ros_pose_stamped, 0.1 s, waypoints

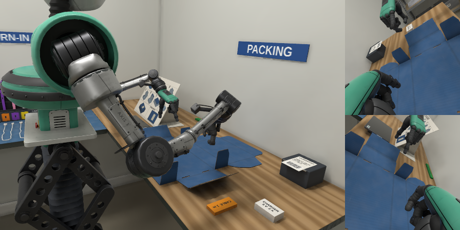R 474 -152 152, 4 9 -100, 30 95 9, 28, tips 17 17 106, 16 77 108, 6 43 74, -10 40 66, -21 39 60. L 470 158 152, 4 -9 -100, -32 94 -10, 68, tips 17 10 124, 15 -103 124, 6 -44 74, -9 -40 66, -21 -39 59. Base. Camera -76 -847 524, 47 83 -30, 88 -48 4
right_pose: {position: {x: 0.4735, y: -0.1522, z: 0.1517}, orientation: {x: 0.151, y: 0.987, z: 0.046, w: 0.012}}
right_gripper: {position: 0.0278}
right_thumb: {thumb_x: 0.0166, thumb_y: 0.0174, thumb_z: 0.1064}
right_index: {index_x: 0.0160, index_y: 0.0768, index_z: 0.1078}
right_middle: {middle_x: 0.0063, middle_y: 0.0435, middle_z: 0.0745}
right_ring: {ring_x: -0.0102, ring_y: 0.0399, ring_z: 0.0660}
right_little: {little_x: -0.0213, little_y: 0.0389, little_z: 0.0597}
left_pose: {position: {x: 0.4700, y: 0.1579, z: 0.1518}, orientation: {x: -0.165, y: 0.985, z: -0.047, w: 0.012}}
left_gripper: {position: 0.0682}
left_thumb: {thumb_x: 0.0168, thumb_y: 0.0098, thumb_z: 0.1237}
left_index: {index_x: 0.0152, index_y: -0.1032, index_z: 0.1244}
left_middle: {middle_x: 0.0062, middle_y: -0.0436, middle_z: 0.0742}
left_ring: {ring_x: -0.0095, ring_y: -0.0405, ring_z: 0.0662}
left_little: {little_x: -0.0215, little_y: -0.0392, little_z: 0.0595}
base: {forward: 0.0000, left: 0.0000, turn_left: 0.000}

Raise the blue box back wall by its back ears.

right_pose: {position: {x: 0.4735, y: -0.1528, z: 0.1514}, orientation: {x: 0.151, y: 0.987, z: 0.046, w: 0.012}}
right_gripper: {position: 0.0294}
right_thumb: {thumb_x: 0.0161, thumb_y: 0.0154, thumb_z: 0.1084}
right_index: {index_x: 0.0153, index_y: 0.0784, index_z: 0.1103}
right_middle: {middle_x: 0.0063, middle_y: 0.0435, middle_z: 0.0748}
right_ring: {ring_x: -0.0103, ring_y: 0.0399, ring_z: 0.0659}
right_little: {little_x: -0.0208, little_y: 0.0395, little_z: 0.0596}
left_pose: {position: {x: 0.4701, y: 0.1579, z: 0.1517}, orientation: {x: -0.165, y: 0.985, z: -0.047, w: 0.012}}
left_gripper: {position: 0.0707}
left_thumb: {thumb_x: 0.0154, thumb_y: 0.0113, thumb_z: 0.1230}
left_index: {index_x: 0.0151, index_y: -0.1060, index_z: 0.1235}
left_middle: {middle_x: 0.0062, middle_y: -0.0427, middle_z: 0.0735}
left_ring: {ring_x: -0.0095, ring_y: -0.0405, ring_z: 0.0654}
left_little: {little_x: -0.0214, little_y: -0.0384, little_z: 0.0596}
base: {forward: -0.0005, left: 0.0000, turn_left: 0.000}
